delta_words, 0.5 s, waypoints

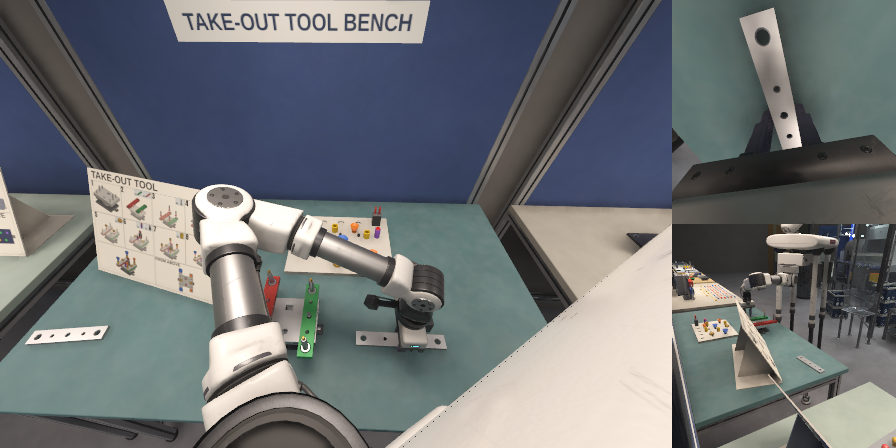R 154 614 239, 0 100 0, 5 0 100, 31. Base. Camera 628, 0 70 72, 100 0 0

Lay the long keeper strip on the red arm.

R left 17 up 52 away 7 ccw 9 close 31 B500500500
